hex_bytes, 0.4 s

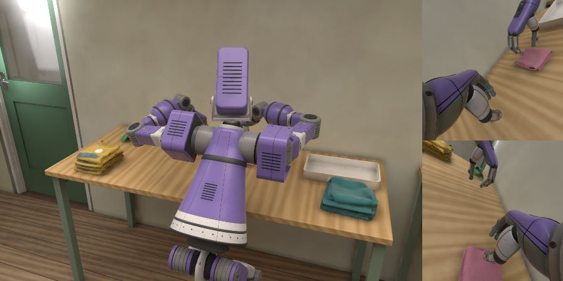R 157 756 1759, 0 100 1, -61 -1 79, 36, tips 15 21 124, 21 72 125, 4 73 125, -12 73 122. L -68 729 1807, 0 100 0, -74 0 -68, 34, tips 15 -22 125, 21 -71 125, 4 -71 125, -13 -72 122. Base. Camera 879, -1 39 92, 100 1 0

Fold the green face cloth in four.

8008008008008008009E3800800800800800800800800800800800800800800800800800800A458008008008008008008008008008008008008009CD806
